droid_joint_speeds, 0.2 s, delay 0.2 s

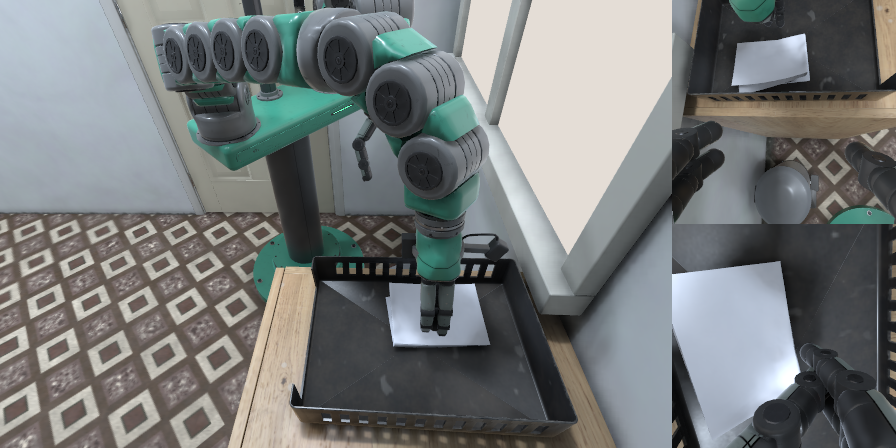R joints 41 24 -24 2 7 29 57, 828 -311 875, 16 -10 -98, 61 -77 18, 0, tips 0 27 140, 12 21 156, -12 19 154. L joints -29 11 -5 20 9 13 71, 658 -194 990, 42 -25 -87, -73 -66 -17, 92, tips 0 55 145, 12 -54 146, -12 -54 146. Camera 964 -591 1326, -57 46 -68, 68 73 -7

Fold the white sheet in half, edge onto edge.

[0.00, 0.00, 0.00, 0.00, 0.01, 0.00, 0.00, 1.00, 0.000, 0.003, -0.005, 0.000, -0.002, -0.005, 0.000, 0.005, 0.001, 0.00, 0.00, 0.00, 0.00, 0.00, 0.00, 0.00, 0.27, 0.000, 0.000, 0.000, 0.000, 0.000, 0.000, 0.000, 0.000, 0.000]
